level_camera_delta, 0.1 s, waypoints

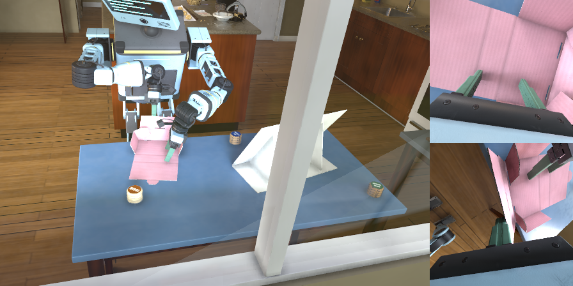R -216 808 1468, 2 91 -42, 3 -42 -91, 0. L -131 866 1279, -34 94 -3, -9 0 100, 80. Base. Camera 882, 4 53 85, 100 -8 0

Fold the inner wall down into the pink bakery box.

R500496493502501500501 L498508500500500500501 B500500500
